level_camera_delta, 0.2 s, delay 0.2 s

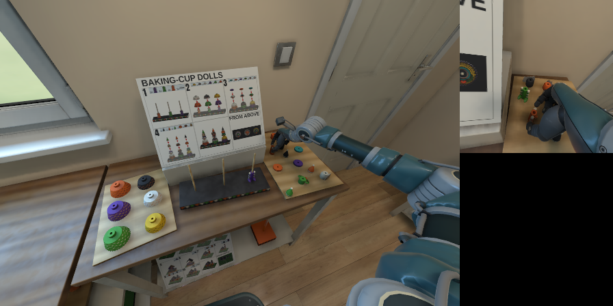R 202 472 546, -37 93 5, 14 0 99, 21, tips 15 21 124, 15 72 125, 6 43 74, -10 40 66, -21 39 59. Base. Head -14 43. Camera 1283, 0 69 73, 100 0 0

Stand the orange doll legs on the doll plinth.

R500501500500501500496t500503500i500497500m500500501r500500501l500500501 B500500500
